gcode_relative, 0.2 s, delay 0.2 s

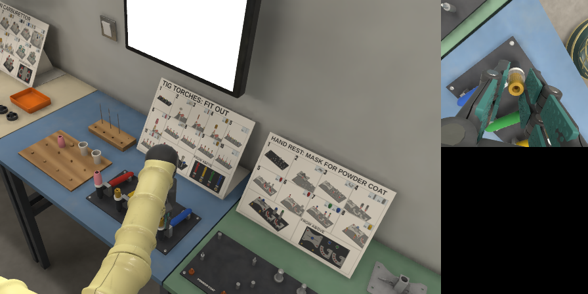R 566 -519 117, -1 0 -100, -61 79 1, 24. Base. Camera 21 -1010 1026, 66 39 -64, 57 -81 10

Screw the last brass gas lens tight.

G91 G1 X0.5 Y-0.2 Z-0.1 A-0.1 B0.0 C0.0 S24.1
